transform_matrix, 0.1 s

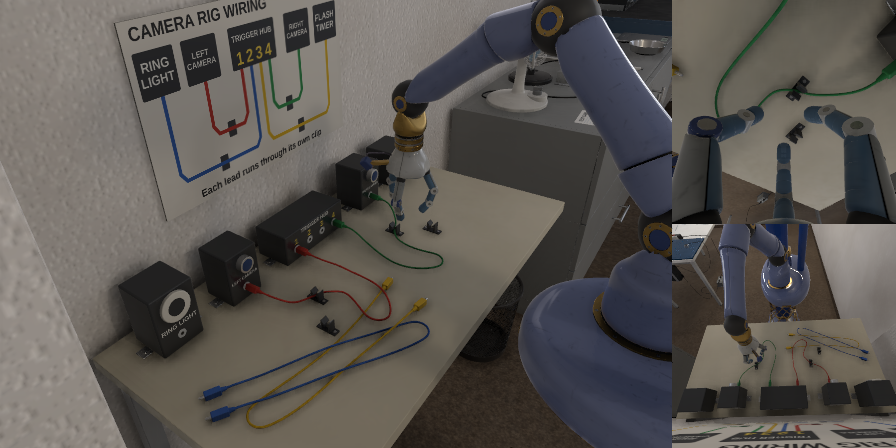R 566 -138 862, 0 -1 -100, 14 -99 1, 53, tips 0 -35 146, 30 17 146, -30 17 146. Base. Camera 72 730 1456, 53 -66 -54, -80 -60 -5
matrix: 0.991 0.137 0.003 0.566 0.137 -0.991 -0.007 -0.138 0.003 0.007 -1.000 0.862; gripper: 0.053; thumb: 0.000 -0.035 0.146; index: 0.030 0.017 0.146; middle: -0.030 0.017 0.146
base: 0.000 0.000 0.000

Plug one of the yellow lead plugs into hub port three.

matrix: 0.994 0.106 -0.003 0.563 0.106 -0.994 -0.006 -0.136 -0.004 0.006 -1.000 0.867; gripper: 0.054
